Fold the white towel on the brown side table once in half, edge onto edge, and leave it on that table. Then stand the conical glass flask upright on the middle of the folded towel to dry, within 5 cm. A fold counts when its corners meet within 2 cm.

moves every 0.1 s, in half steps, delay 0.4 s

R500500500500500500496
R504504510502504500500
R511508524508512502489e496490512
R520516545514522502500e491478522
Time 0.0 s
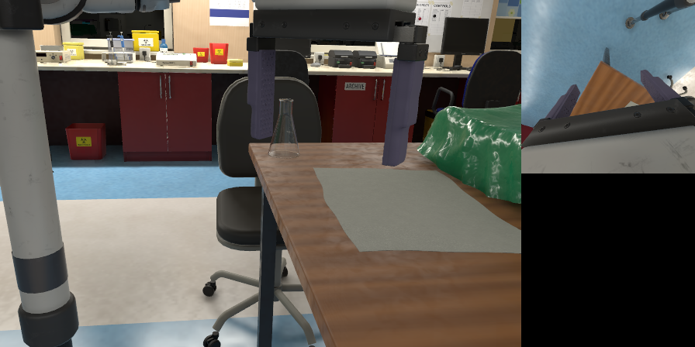C518 R514519333500600500420500561110e518474422

R528524563520532505481e487464526
R535530581526540505500e485464532
R541534593530548505490e481454531
R545536602532552507500e481458529
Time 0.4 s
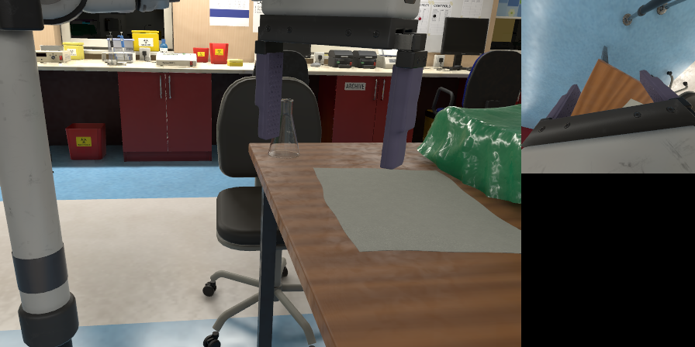C518 R516520338499600505426496567099e517472425

R548534604532552507490e483474527
R549534602532552507500e487492526
R549536600532552505490e487494526
R551536600534552505500e487492526
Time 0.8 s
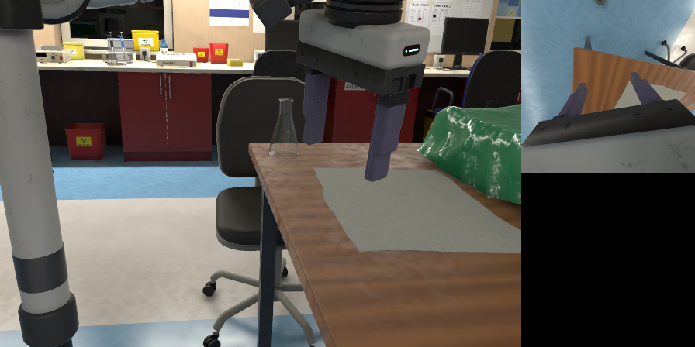C518 R523527354500597523448480583078e515465430

R551536600534552505490e485490528
R549540598532552505500e485492524
R549548594532552505494e487496522
R545556584530548505500e491502518
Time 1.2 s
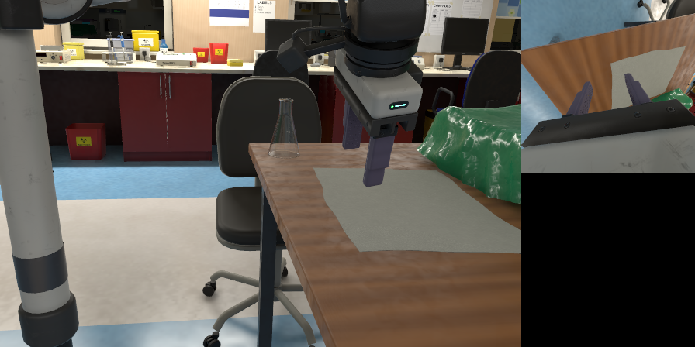C518 R534534375508590543483458589058e512462436

R540564571526544505500e496512514
R530568553520534505500e502520506
R519566533512524502500e508530496
R510554514506514500500e510528492
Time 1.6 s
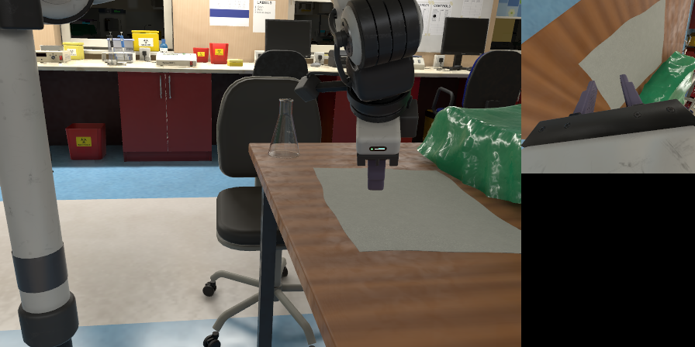C518 R545545397525577559520436575042e508461442

R504540504504506500497
R500524500
R500510498
hold
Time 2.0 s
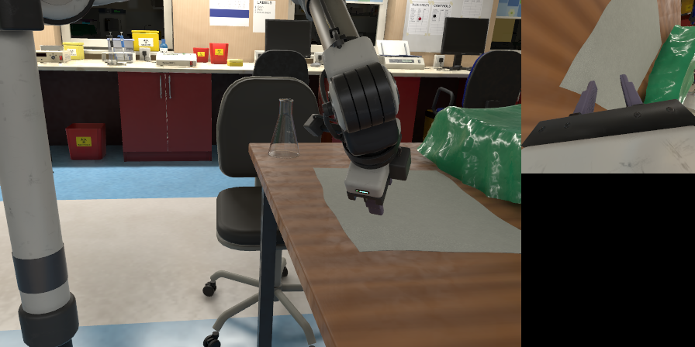C518 R550558406534571562534430562042e509465442

hold
hold
hold
hold
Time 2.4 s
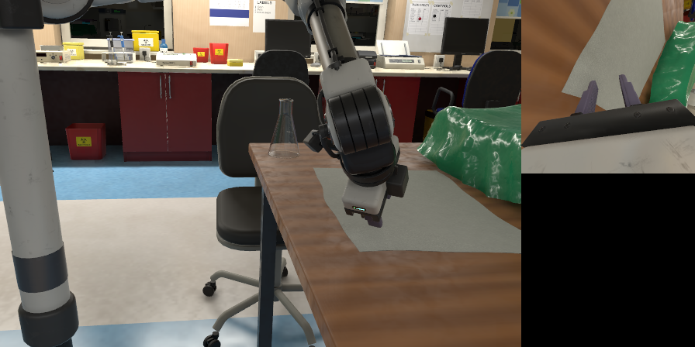C518 R550561406534570562535429561039e510468442

R500506500
R500510500
R500512500
R500512500
R500512500
R500512500
R500512500
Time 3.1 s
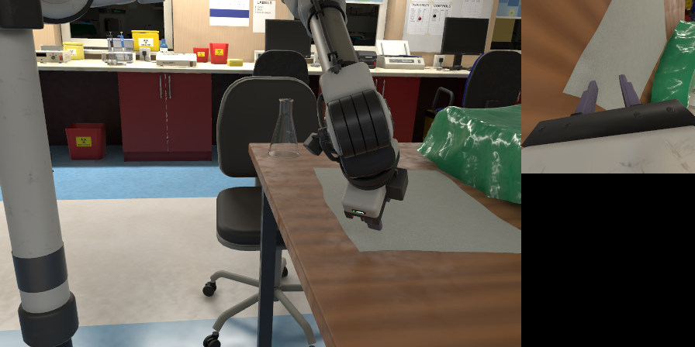C518 R550563406534571562535429562039e510469441

R500512500
R500510500
R500510500
R500512500
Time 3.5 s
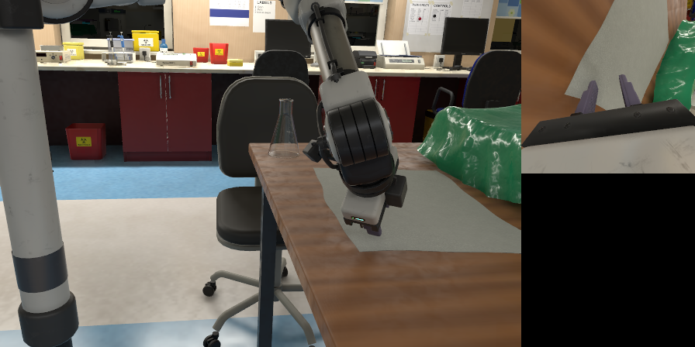C518 R550565406534571562535429561039e511471441

R500512500
R500500500
hold
hold
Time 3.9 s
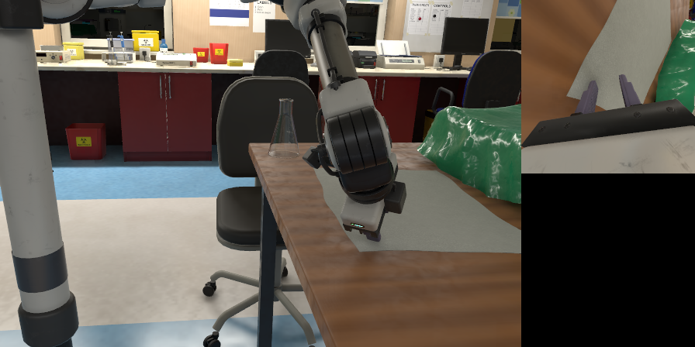C518 R550567406534570562534429561039e511472441

hold
hold
hold
R500502500
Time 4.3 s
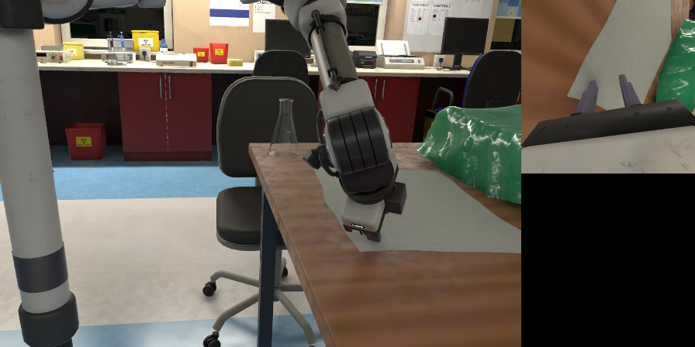C518 R550567405534571562535429561039e511473441

R498504500500502500500
R486504490
R473504477500504500500
R461502465500506500500
R453502458500508502500e511508480
R451504456498508502500e513504472
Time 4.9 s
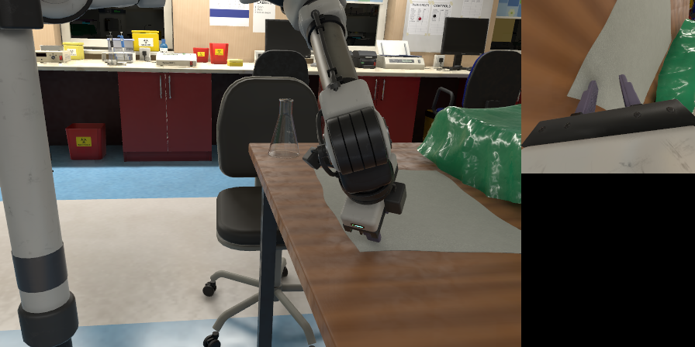C518 R550567405535570562535429561039e511473441

R451504456498508500500
R451502456500508500500
R451502456500506502500
R453502458500506502500
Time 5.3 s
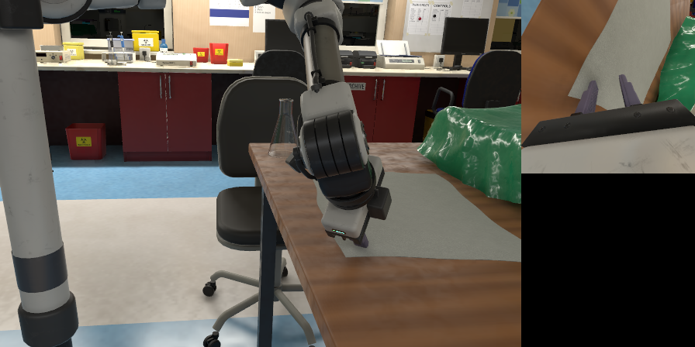C518 R541567398538570560538429560039e513474437

R457502463500506500500e513512466
R467502471500506500500
R477502479
R488502488
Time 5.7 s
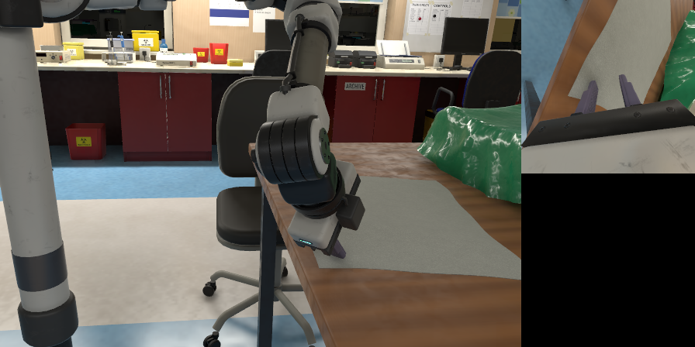C518 R533567390541570558540429558039e515477433

hold
hold
hold
R494484498e500474490
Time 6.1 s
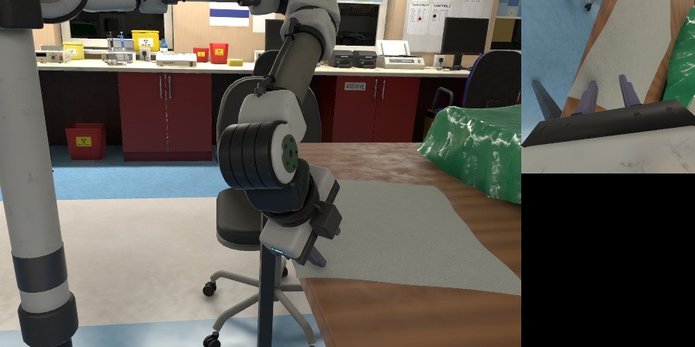C518 R526567384543570557542429556039e517479427

R488466494e503448484
R473468475e507456458
R455484456e514472434
R446498448500500502500e515486420
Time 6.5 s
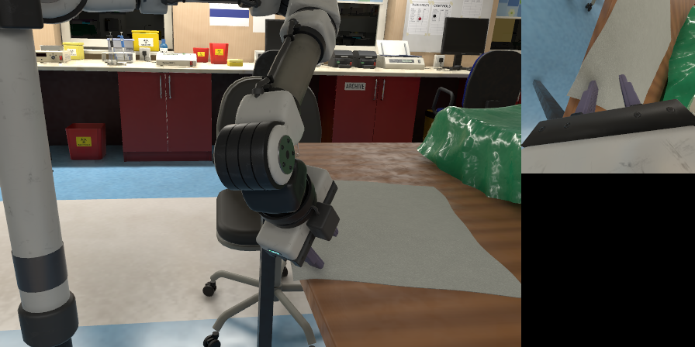C518 R525566384543570557542429556039e518477426

R450502450e511486416
R465524465e508508434
R483544481500498500500e507528460
R494544494e505534480
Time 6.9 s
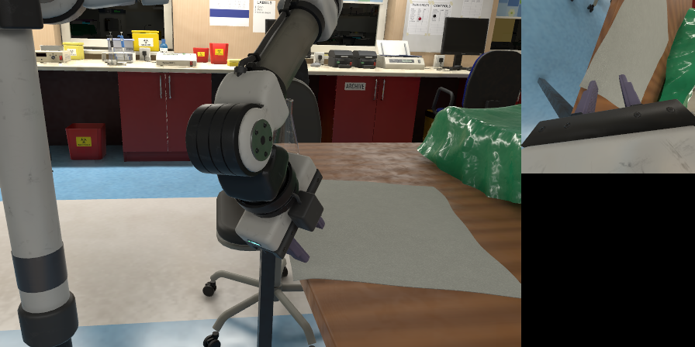C518 R518562377543571556542429557039e519471418

R498532498e502522488
R500516500e500512494
R500506500
R500502500
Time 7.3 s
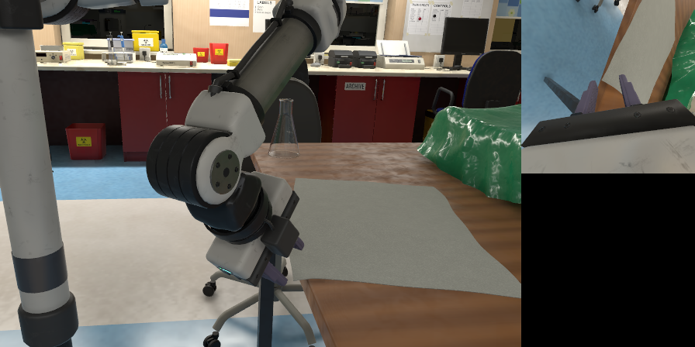C518 R512568371542571557542429557039e521473405

hold
hold
R508500510
R515502521
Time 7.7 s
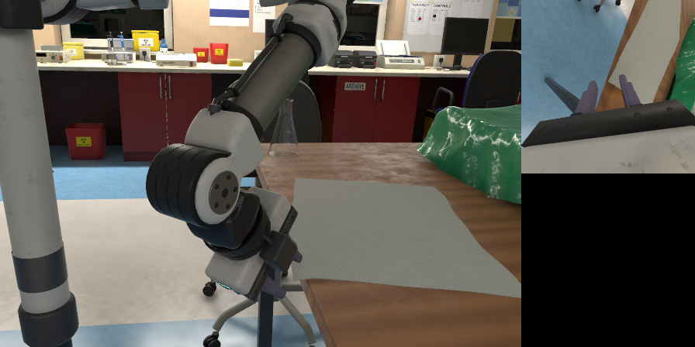C518 R512571371542571557542429557039e521476403

R515502525
R511500520
hold
hold
R500500500
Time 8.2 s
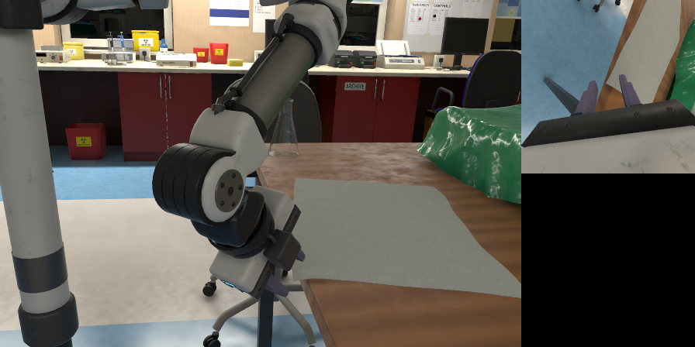C518 R514571374542571557542429557039e521475407

R500500500500500500461
hold
hold
hold
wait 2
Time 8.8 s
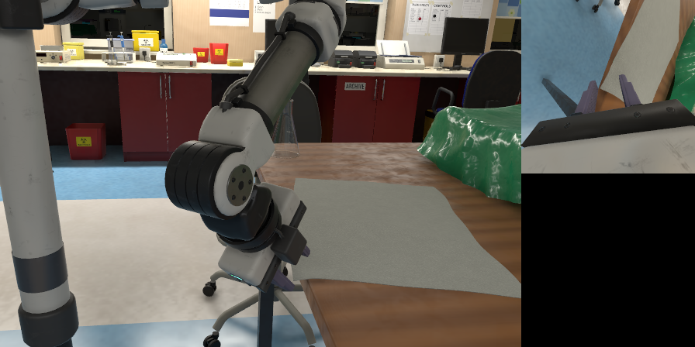C518 R515571376542571556542430557039e521474408

hold
hold
hold
hold
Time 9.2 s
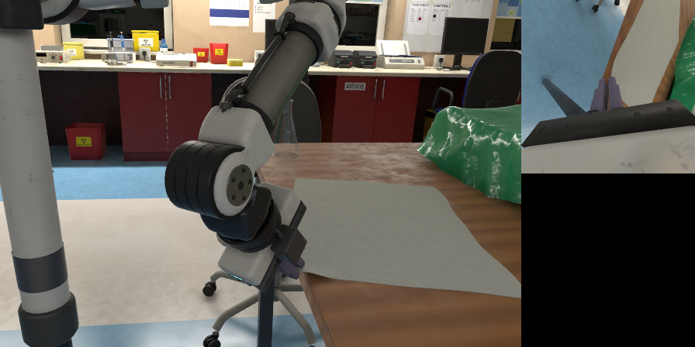C518 R515571376542571556542430557001e521474408

R506488504490502510500
R512472510477502517500e481448581
R521460523467502527500e462428629
R529456531461504531500e439430654
R545464544459506531500e418442663
R554478554461506529500e411464647
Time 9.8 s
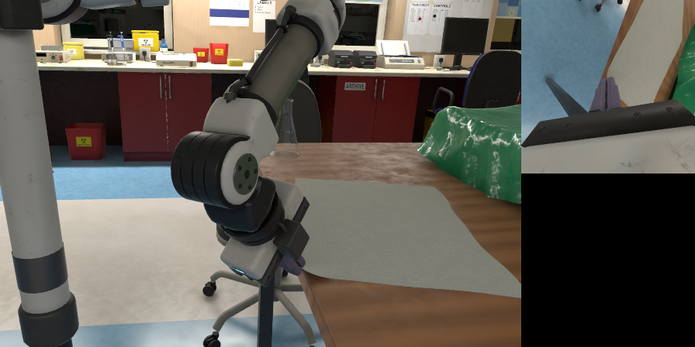C518 R516570376539575553546434560001e521473411

R562488562467504525500e416484621
R564494566473502521500e429500592
R564496568477502517500e442508570
R564498568482504513500e454516554
